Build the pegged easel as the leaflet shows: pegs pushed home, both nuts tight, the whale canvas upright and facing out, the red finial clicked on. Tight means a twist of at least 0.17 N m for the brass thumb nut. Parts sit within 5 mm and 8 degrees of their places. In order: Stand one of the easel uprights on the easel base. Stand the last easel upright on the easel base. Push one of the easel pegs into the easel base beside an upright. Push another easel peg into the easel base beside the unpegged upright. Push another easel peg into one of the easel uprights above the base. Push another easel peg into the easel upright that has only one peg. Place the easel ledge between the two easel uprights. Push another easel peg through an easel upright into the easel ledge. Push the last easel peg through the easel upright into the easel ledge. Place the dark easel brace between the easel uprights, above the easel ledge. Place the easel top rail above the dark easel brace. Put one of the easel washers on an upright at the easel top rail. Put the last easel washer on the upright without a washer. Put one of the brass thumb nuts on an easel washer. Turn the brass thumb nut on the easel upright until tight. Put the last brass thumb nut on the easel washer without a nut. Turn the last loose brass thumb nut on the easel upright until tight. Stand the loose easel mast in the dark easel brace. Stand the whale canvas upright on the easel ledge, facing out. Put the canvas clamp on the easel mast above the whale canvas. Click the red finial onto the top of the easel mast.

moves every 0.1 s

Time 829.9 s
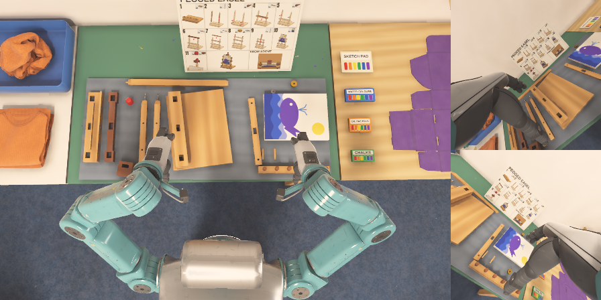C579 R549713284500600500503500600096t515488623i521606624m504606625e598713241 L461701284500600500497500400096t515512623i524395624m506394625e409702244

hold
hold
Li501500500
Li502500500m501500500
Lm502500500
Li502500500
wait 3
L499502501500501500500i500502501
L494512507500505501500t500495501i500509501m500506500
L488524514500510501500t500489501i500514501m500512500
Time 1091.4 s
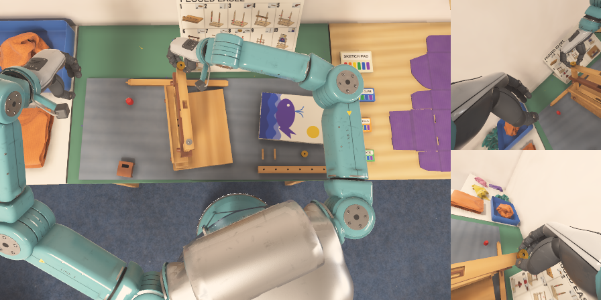C579 R468704350480598497429487569016t515531624i524562625m505562625e567675322 L414660318500600500495500400033t515477625i524430625m507429626e398657241

R499499499489552498500
R499499499488555498500
R499499500488556498500
R499499500489556498500e450486485
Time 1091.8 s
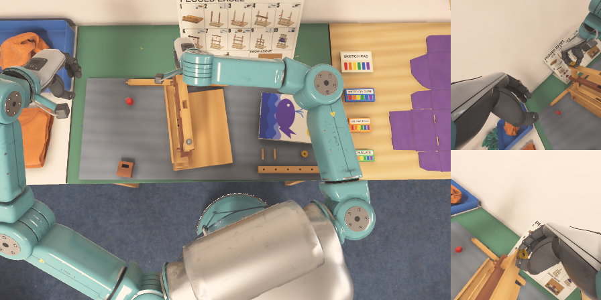C579 R467704350479598496499503600016t515531624i524562625m505562625e553670320 L414660318500600500495500400033t515477625i524430625m507429626e398657241

R499499500489556498500t503521493i498489497m500490496
R500499499491544498500t501510497i499495498m500495498
R500499498494525499500t501500500i500501500m499500500
R500500499500497500500t500499500m500501500
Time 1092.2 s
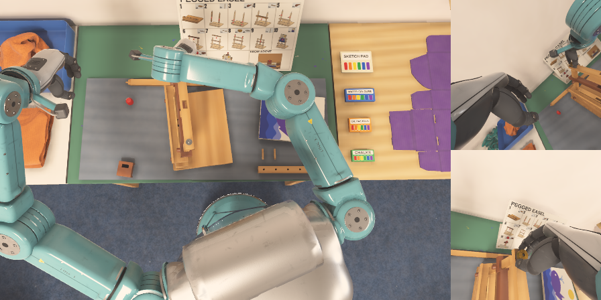C579 R467704350479598497547513587018t514530624i524563625m505563625e536667313 L414660318500600500495500400033t515477625i524430625m507429626e398657241

R500500500507468501500t500499500i500502500m500502500
R502500500511450502500t500498500i500502500m500502500e551504520
R502500500511444502500t500497500i500503500m500503500
R501501500511443501500t500495500i500505500m501506500
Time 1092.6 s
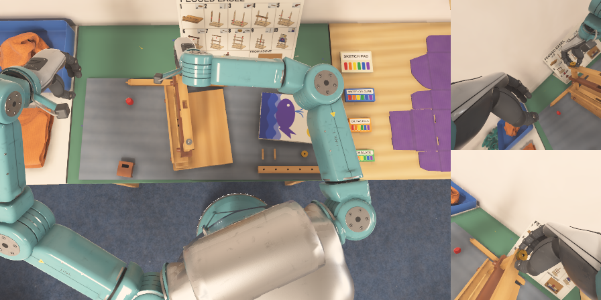C579 R468703350480598497481499598024t515527624i524566625m505566625e552669320 L414660318500600500495500400033t515477625i524430625m507429626e398657241

R500502500512444502500m501505500
R500501500511446502500m501503500
R501500500510450502500e524513503
R501499501510452503500
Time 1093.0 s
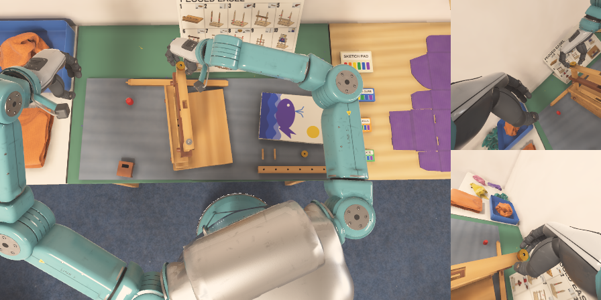C579 R468704350480598498420485558031t515524624i524570625m506570625e566675322 L414660318500600500495500400033t515477625i524430625m507429626e398657241

R500500502509454503500
R499500502509455502500
R499500501509454502500
R499500501510452502500
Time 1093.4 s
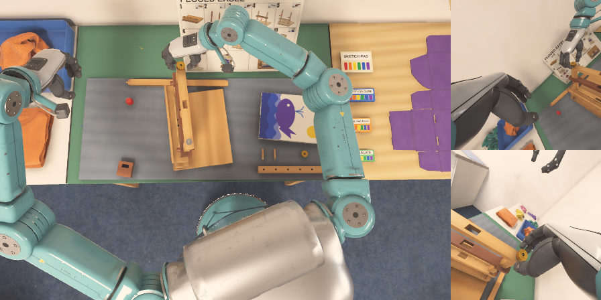C579 R468704350479598497402479494031t515524624i524570625m506570625e562681322 L414660318500600500495500400033t515477625i524430625m507429626e398657241

R499500500509459502500t500506500i499495500m500495500
R499500499506474501500i499490500m500490500
R500500500501497500500i500493500m500495500
R501500500496524499500t500505500i500495500m500495500
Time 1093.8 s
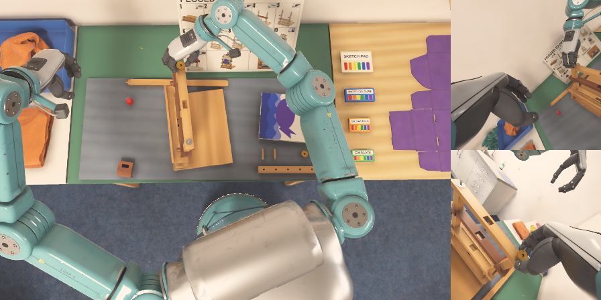C579 R467704350479598497407479470020t515528625i524563626m506563625e552680320 L414660318500600500495500400033t515477625i524430625m507429626e398657241

R502501500492541498500t501506498i500499499m500499499e544501507
R501500499490546499500t502514496i499494498m500494497
R500500499490546499500t503521493i498490496m499490495
R500500499490545499500t503521493i498489496m499488495
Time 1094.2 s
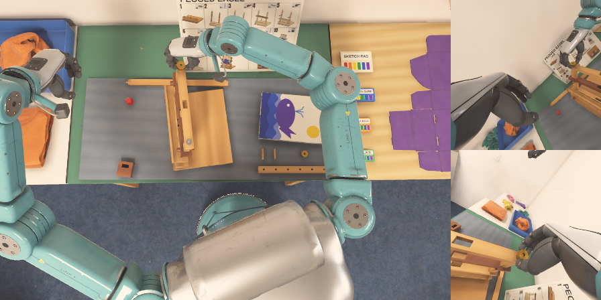C579 R468704350480598497406481527017t514531624i524563625m506563625e566678322 L414660318500600500495500400033t515477625i524430625m507429626e398657241

R500500499491544499500t503521493i498488496e502487500
R500499500491546499500
R499499500489550499500
R499499500488554499500
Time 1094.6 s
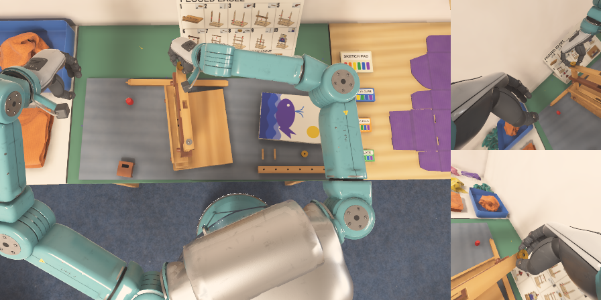C579 R468704350479598497451493587016t514531624i525562625m506562625e563673322 L414660318500600500495500400033t515477625i524430625m507429626e398657241

R500500499488556498500
R499499499489556498500e451483487
R499499500489556498500
R500499499489552498500t503515495i498493498m500492497
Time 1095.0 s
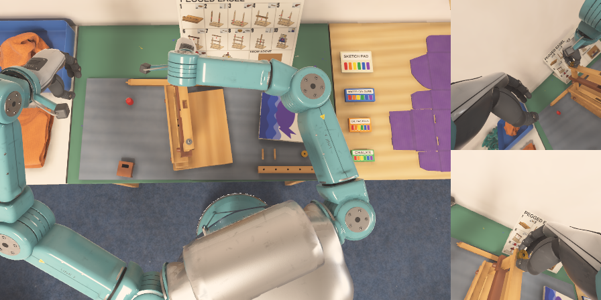C579 R467704350479598497529509595016t514531624i525561625m506562625e545667317 L414660318500600500495500400033t515477625i524430625m507429626e398657241

R500500499492535499500t501505499i499498499m500498499
R500500499498511499500t500499500i500501500m500501500
R501500500505481500500t500499500i500501500m500501500
R501500500509457501500t500498500i500502500m500502500e543503518
